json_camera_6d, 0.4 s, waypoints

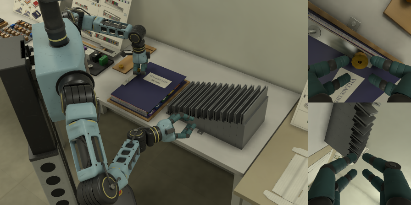R 131 76 1456, 87 -27 41, -27 -96 -5, 9, tips 19 -13 131, 19 13 131, -19 13 131, -19 -13 131. L -60 -144 1899, 7 74 67, 10 -67 73, 32, tips 19 24 109, 19 -24 109, -19 -24 109, -19 24 109. Base. Camera 1211, -7 -74 -67
{"right": {"position": [0.131, 0.076, 1.456], "rotation": [-0.410, 0.068, 0.909, -0.270, -0.961, -0.050], "gripper": 0.009, "thumb": [0.019, -0.013, 0.131], "index": [0.019, 0.013, 0.131], "middle": [-0.019, 0.013, 0.131], "ring": [-0.019, -0.013, 0.131]}, "left": {"position": [-0.060, -0.144, 1.899], "rotation": [-0.992, -0.021, 0.123, 0.105, -0.672, 0.733], "gripper": 0.032, "thumb": [0.019, 0.024, 0.109], "index": [0.019, -0.024, 0.109], "middle": [-0.019, -0.024, 0.109], "ring": [-0.019, 0.024, 0.109]}, "base": [0.000, 0.000, 0.000]}

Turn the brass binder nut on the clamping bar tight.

{"right": {"position": [0.131, 0.076, 1.456], "rotation": [-0.410, 0.068, 0.910, -0.270, -0.961, -0.050], "gripper": 0.009, "thumb": [0.019, -0.012, 0.131], "index": [0.019, 0.012, 0.131], "middle": [-0.019, 0.013, 0.131], "ring": [-0.019, -0.012, 0.131]}, "left": {"position": [-0.069, -0.155, 1.913], "rotation": [-0.549, 0.588, -0.594, -0.833, -0.326, 0.448], "gripper": 0.032, "thumb": [0.019, 0.024, 0.109], "index": [0.019, -0.024, 0.109], "middle": [-0.019, -0.024, 0.109], "ring": [-0.019, 0.024, 0.109]}, "base": [0.000, 0.000, 0.000]}
